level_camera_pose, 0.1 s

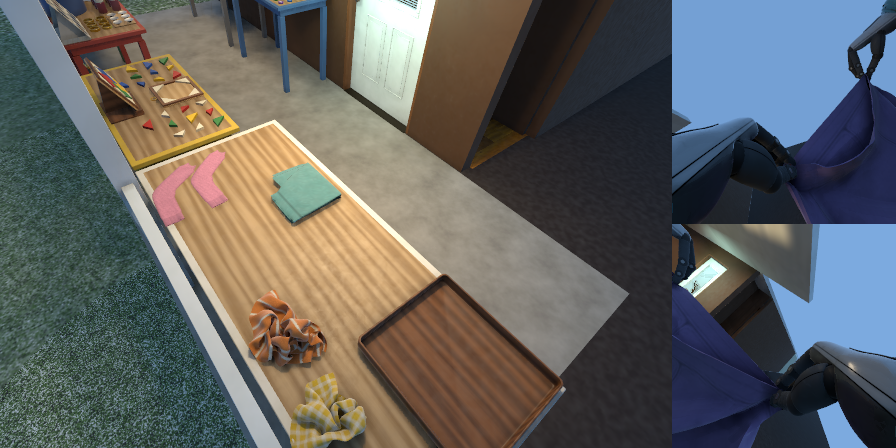R 1249 538 -349, 30 76 57, 34 -65 68, 0, tips 15 39 125, 22 49 125, 3 48 126. L 1022 539 -109, 64 76 10, -75 65 -12, 0, tips 17 -43 123, 21 -56 126, 5 -53 125. Base. Camera 1970, 3 77 64, 100 -4 0
R812634163530576557534435568000t500500500i500500500m500500500 L756635223564576510425565488000t500500500i500500500m500500500 B500500500

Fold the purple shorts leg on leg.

R812635163529576557534435568000t506540478i496474486m503486492 L756635223564576510424564488000t504469482i498527486m500510494 B527493517
